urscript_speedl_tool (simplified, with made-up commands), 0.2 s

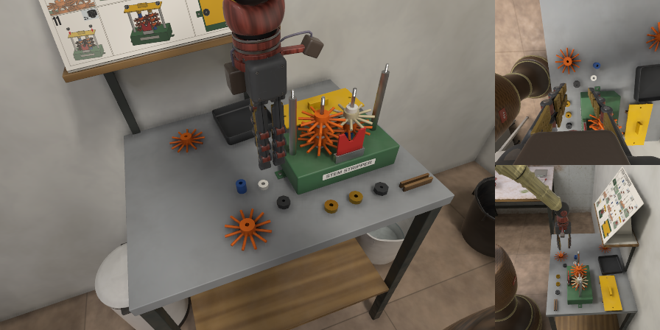R -8 360 403, -1 100 1, -31 -1 95, 47. Base. Camera 545, -8 71 70, 99 11 0

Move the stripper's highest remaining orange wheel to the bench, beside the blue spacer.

speedl(in_tool([-0.158, 0.091, -0.154, 0.00, 0.00, 0.00]), a=5)
rq_move(164)
set_base([0.000, 0.000, 0.00])
